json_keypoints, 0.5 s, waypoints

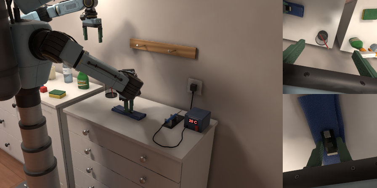R 452 -228 28, 1 0 -100, -100 1 -1, 31. L 484 63 390, 0 0 -100, 0 100 0, 110. Camera -545 -1043 673, 74 54 -39, 59 -81 1
{"right": {"points": [450.7, -228.2, 148.1, 477.2, -228.6, 28.3, 426.1, -228.1, 27.9]}, "left": {"points": [484.5, 63.4, 509.8, 484.3, 128.4, 389.8, 484.6, -1.6, 389.8]}}

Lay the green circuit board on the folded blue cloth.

{"right": {"points": [450.6, -228.1, 149.3, 483.6, -228.5, 29.6, 419.5, -227.8, 29.1]}, "left": {"points": [484.4, 63.5, 509.8, 484.3, 128.5, 389.8, 484.5, -1.5, 389.8]}}
